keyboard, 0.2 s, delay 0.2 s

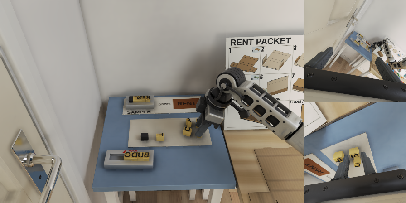R 129 612 560, -32 95 5, -15 0 -99, 31. L -99 340 -102, -13 29 95, 90 -37 23, 110. Camera 648, -3 66 75, 100 4 0

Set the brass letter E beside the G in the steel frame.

-
